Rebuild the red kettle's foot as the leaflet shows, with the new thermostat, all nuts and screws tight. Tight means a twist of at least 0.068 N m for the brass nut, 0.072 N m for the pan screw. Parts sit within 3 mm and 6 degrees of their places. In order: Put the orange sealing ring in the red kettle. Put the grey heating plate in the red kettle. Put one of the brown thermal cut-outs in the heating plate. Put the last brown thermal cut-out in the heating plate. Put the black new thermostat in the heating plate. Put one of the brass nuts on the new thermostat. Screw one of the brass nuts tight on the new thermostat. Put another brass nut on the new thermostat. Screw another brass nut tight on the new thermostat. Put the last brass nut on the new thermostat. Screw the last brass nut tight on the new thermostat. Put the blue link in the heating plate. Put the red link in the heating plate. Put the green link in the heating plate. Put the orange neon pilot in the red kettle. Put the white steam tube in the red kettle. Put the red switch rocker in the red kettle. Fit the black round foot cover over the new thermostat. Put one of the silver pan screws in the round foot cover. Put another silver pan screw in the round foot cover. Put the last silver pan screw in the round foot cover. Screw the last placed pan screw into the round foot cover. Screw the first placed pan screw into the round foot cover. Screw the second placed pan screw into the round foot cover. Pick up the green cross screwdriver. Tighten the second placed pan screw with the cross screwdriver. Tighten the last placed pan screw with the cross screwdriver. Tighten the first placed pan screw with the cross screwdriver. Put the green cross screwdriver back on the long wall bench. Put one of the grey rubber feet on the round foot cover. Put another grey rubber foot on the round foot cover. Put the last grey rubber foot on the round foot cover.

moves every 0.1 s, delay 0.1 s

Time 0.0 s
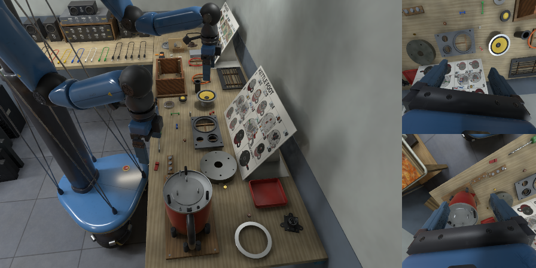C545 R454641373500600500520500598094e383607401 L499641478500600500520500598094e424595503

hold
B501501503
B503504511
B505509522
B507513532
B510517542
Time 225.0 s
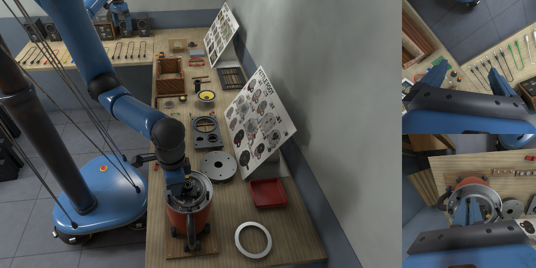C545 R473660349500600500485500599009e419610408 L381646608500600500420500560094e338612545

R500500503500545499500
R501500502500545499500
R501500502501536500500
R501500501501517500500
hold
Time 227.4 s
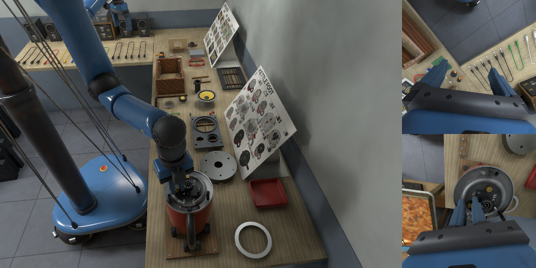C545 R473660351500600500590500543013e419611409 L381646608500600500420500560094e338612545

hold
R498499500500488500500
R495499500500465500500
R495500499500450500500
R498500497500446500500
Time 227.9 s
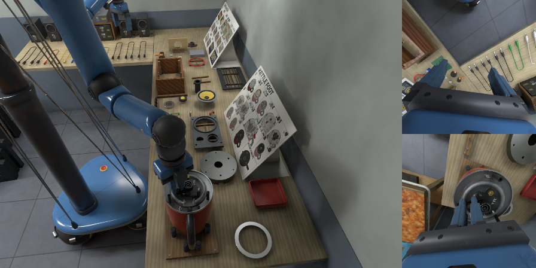C545 R473659351500600500577500564013e418611409 L381646608500600500420500560094e338612545

R501498496500446500500
R503495496500446500500
R502495496500445500500
R501497497500445500500
R500501497500446500500
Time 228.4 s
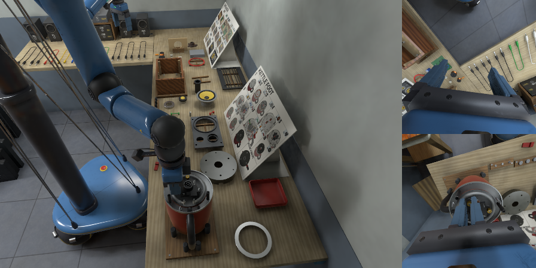C545 R473658349500600500483500599013e419610408 L381646608500600500420500560094e338612545

R500504497500446500500
R501505498499458500500
R501502499499480500500
hold
hold
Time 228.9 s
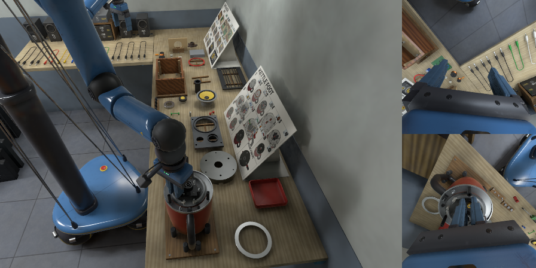C545 R473660348500600500417500556013e420610407 L381646608500600500420500560094e338612545

R500500500
R500500501500500500487
hold
R500500500
hold
hold
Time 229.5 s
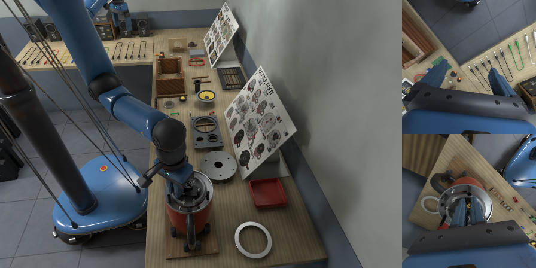C545 R473660348500600500417500556010e420610407 L381646608500600500420500560094e338612545

hold
R500500500500504500500
R499500501500524500500
R498500501500544500500
R498500502500553500500
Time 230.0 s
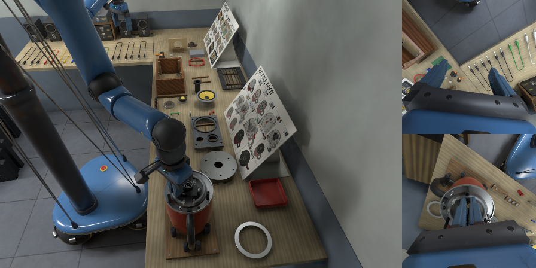C545 R473660349500600500434500575009e420610407 L381646608500600500420500560094e338612545

R499500503500555500500
R500500503500555500500
R500500503501555500500
R500500503501555500500
R500500503500551500500
